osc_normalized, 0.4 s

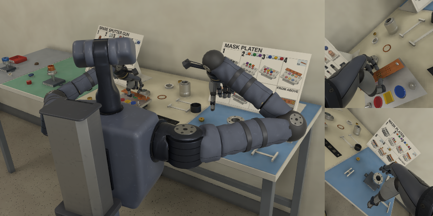R 449 -204 196, 0 0 -100, 100 0 0, 96, tips 15 -12 123, 21 106 124, 4 106 125, -13 107 122, -28 104 102. L 668 279 52, 0 0 -100, -98 18 0, 16, tips 18 -25 107, 18 -67 109, 6 -45 63, -10 -42 56, -22 -41 51. Base. Camera -704 -544 785, 80 40 -45, 42 -91 -5

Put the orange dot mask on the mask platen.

[0.000, 0.000, 0.000, 0.000, 0.000, 0.000, -1.00, 0.000, 0.000, 0.000, 0.000, 0.000, 0.000, 0.000, 0.000, 0.000, 0.000, 0.000, 0.000, 0.000, 0.000, 0.000, 0.002, 0.000, -0.041, 0.000, 0.000, 0.000, 0.98, 0.003, 0.021, 0.009, 0.000, -0.017, 0.010, 0.000, 0.000, 0.000, 0.000, 0.000, 0.000, 0.000, 0.000, 0.000, 0.000, 0.000, 0.000]
